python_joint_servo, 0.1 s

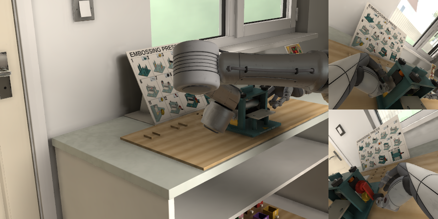R joints 31 72 -60 126 0 -15 136, 551 -137 820, 4 88 -48, 100 -3 2, 26, tips 15 30 135, 26 72 135, 7 72 136, -11 44 71. L joints 78 74 -97 129 148 20 15, 560 103 833, -3 -93 -37, -100 3 0, 5, tips 17 -40 134, 25 -61 135, 7 -61 135, -11 -43 71. Torso joints 555. Base. Camera -283 1229 1281, 69 -67 -29, -70 -71 -3
right.servo_j([0.546, 1.260, -1.045, 2.199, 0.008, -0.256, 2.372])
right.gripper.move(0.026)
right.move_thumb(0.015, 0.030, 0.135)
right.move_index(0.026, 0.072, 0.135)
right.move_middle(0.007, 0.072, 0.136)
right.move_ring(-0.011, 0.044, 0.071)
left.servo_j([1.360, 1.292, -1.699, 2.250, 2.583, 0.353, 0.256])
left.gripper.move(0.005)
left.move_thumb(0.017, -0.040, 0.134)
left.move_index(0.025, -0.061, 0.135)
left.move_middle(0.007, -0.061, 0.135)
left.move_ring(-0.011, -0.043, 0.071)
torso.move(0.555)
base.move(0.000, 0.000, 0.000)

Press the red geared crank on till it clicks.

right.servo_j([0.529, 1.270, -1.007, 2.220, 0.032, -0.237, 2.398])
right.gripper.move(0.016)
right.move_thumb(0.016, 0.036, 0.135)
right.move_index(0.026, 0.067, 0.135)
right.move_middle(0.007, 0.066, 0.136)
right.move_ring(-0.011, 0.043, 0.071)
left.servo_j([1.369, 1.281, -1.705, 2.250, 2.591, 0.356, 0.249])
left.gripper.move(0.008)
left.move_index(0.027, -0.067, 0.138)
left.move_ring(-0.011, -0.043, 0.072)
